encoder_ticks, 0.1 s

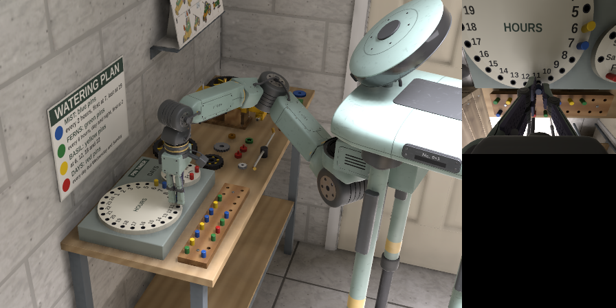R joints 28 110 -77 108 -66 95 -111, 611 222 101, 0 0 -100, 25 -97 0, 10. Torso joints 597. Base. Camera -244 1309 1045, 46 -73 -51, -84 -54 2
2371,3305,1173,3277,1293,3134,780,10,597,0,0,2048

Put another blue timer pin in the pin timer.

2371,3303,1171,3277,1290,3132,779,0,597,0,0,2048
